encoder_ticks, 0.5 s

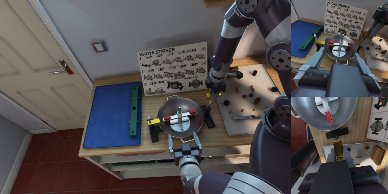R joints 44 34 9 130 -3 6 -63, 268 -392 210, -1 0 -100, 37 -93 0, 25. L joints -26 13 86 68 -50 -57 11, 381 -131 228, 29 -87 -40, -95 -32 0, 94. Torso joints 913. Base. Camera 338 150 937, 29 -52 -80, -95 -27 -18
2550,2439,2148,3530,2012,2122,1332,25,1751,2195,3022,2823,1474,1394,2173,94,913,0,0,2048

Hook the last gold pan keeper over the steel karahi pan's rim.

2472,2460,2156,3519,2043,2100,1331,0,1750,2195,3023,2823,1474,1394,2173,94,914,0,0,2048
